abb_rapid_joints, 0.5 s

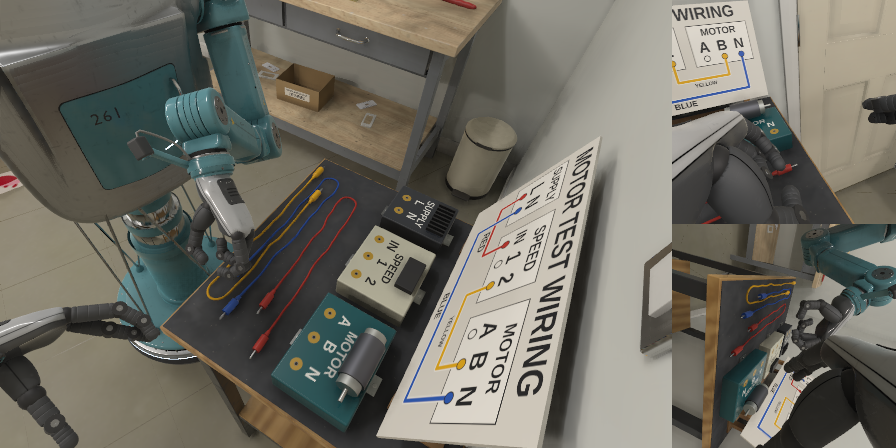R joints 133 74 -141 111 -11 27 21, 521 -257 147, 81 30 -50, -35 94 0, 96, tips 15 -12 123, 21 106 124, 4 106 125. L joints 37 -5 -46 118 -1 -95 72, 461 -88 107, 10 -58 -81, -98 -17 0, 11, tips 18 -29 106, 18 -65 108, 6 -43 74. Torso joints 271. Base. Camera 764 -210 579, -38 51 -77, 75 66 7
T_ROB_R: MoveAbsJ [132.9,74.5,-141.3,111.1,-11.0,27.1,20.6], vmax, fine, tool0;
T_ROB_R: g_MoveTo 96.0;
T_ROB_R: Set_thumb [15.0,-12.0,123.1];
T_ROB_R: Set_index [21.2,105.7,124.2];
T_ROB_R: Set_middle [4.1,106.3,125.3];
T_ROB_L: MoveAbsJ [36.9,-5.2,-45.6,118.3,-1.1,-94.6,72.3], vmax, fine, tool0;
T_ROB_L: g_MoveTo 10.6;
T_ROB_L: Set_thumb [17.5,-28.6,106.4];
T_ROB_L: Set_index [17.7,-65.0,107.5];
T_ROB_L: Set_middle [6.2,-43.4,74.5];
Set_torso [270.6];
Set_base [0.0,0.0,0.0];

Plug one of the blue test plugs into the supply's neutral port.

T_ROB_R: MoveAbsJ [133.0,74.5,-141.4,111.2,-11.1,27.1,20.7], vmax, fine, tool0;
T_ROB_R: Set_thumb [15.0,-11.9,123.1];
T_ROB_R: Set_index [21.2,105.6,124.3];
T_ROB_R: Set_middle [4.0,106.2,125.3];
T_ROB_L: MoveAbsJ [34.0,4.2,-51.6,110.8,-0.2,-77.9,79.8], vmax, fine, tool0;
T_ROB_L: g_MoveTo 10.7;
T_ROB_L: Set_thumb [17.6,-28.5,106.4];
T_ROB_L: Set_index [17.5,-65.1,106.9];
T_ROB_L: Set_middle [6.1,-43.5,75.0];
Set_base [-0.2,-0.2,0.0];
